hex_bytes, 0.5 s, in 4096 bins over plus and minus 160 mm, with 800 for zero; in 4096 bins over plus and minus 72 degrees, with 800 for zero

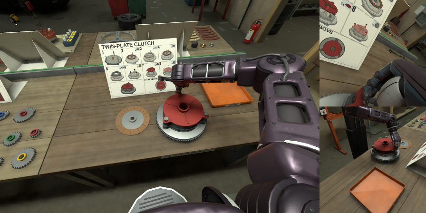R 96 474 474, 0 100 0, 36 0 93, 5, tips 12 28 103, 20 45 106, 6 46 106, -8 35 47, -18 35 43. Base. Head -13 52. Camera 1449, 0 79 61, 100 0 0

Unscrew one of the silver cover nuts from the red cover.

8007FD81F800800800D957EF7A4812814875813812878822800800800800800800800800800800800
